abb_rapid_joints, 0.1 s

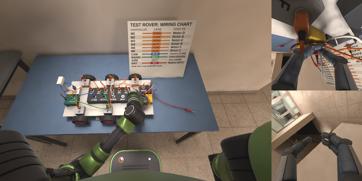R joints 89 15 118 -12 -34 -145, 106 -861 1210, 20 -87 -44, 39 49 -78, 26, tips 0 -22 146, 12 21 147, -12 21 147. L joints -46 -10 116 131 64 100, 467 -55 931, 52 -42 -74, 78 60 20, 0, tips 0 9 143, 12 7 141, -12 -12 146. Torso joints 658. Base. Head -1 60. Camera 95 -3 1648, 50 -1 -87, -3 -100 0
T_ROB_R: MoveAbsJ [88.7,15.1,117.8,-12.1,-34.0,-144.6], vmax, fine, tool0;
T_ROB_R: g_MoveTo 26.2;
T_ROB_R: Set_thumb [0.0,-22.4,145.8];
T_ROB_R: Set_index [11.5,20.6,146.6];
T_ROB_R: Set_middle [-11.5,21.1,146.6];
T_ROB_L: MoveAbsJ [-45.7,-10.0,115.9,130.6,64.1,100.0], vmax, fine, tool0;
T_ROB_L: g_MoveTo 0.0;
T_ROB_L: Set_thumb [0.0,8.7,142.7];
T_ROB_L: Set_index [11.5,6.7,141.4];
T_ROB_L: Set_middle [-11.5,-12.5,145.7];
Set_torso [658.3];
Set_base [0.0,0.0,0.0];
Set_head [-1.5,60.0];

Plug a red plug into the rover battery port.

T_ROB_R: MoveAbsJ [88.6,15.2,117.8,-12.3,-34.1,-144.6], vmax, fine, tool0;
T_ROB_R: g_MoveTo 26.4;
T_ROB_R: Set_thumb [0.0,-22.4,145.9];
T_ROB_R: Set_index [11.5,20.7,146.5];
T_ROB_R: Set_middle [-11.5,21.4,146.6];
T_ROB_L: MoveAbsJ [-45.7,-9.6,114.8,130.8,64.1,99.9], vmax, fine, tool0;
T_ROB_L: Set_thumb [0.0,-16.4,127.9];
T_ROB_L: Set_index [11.5,19.2,133.3];
T_ROB_L: Set_middle [-11.5,12.3,134.3];
Set_base [-0.1,-0.1,0.0];
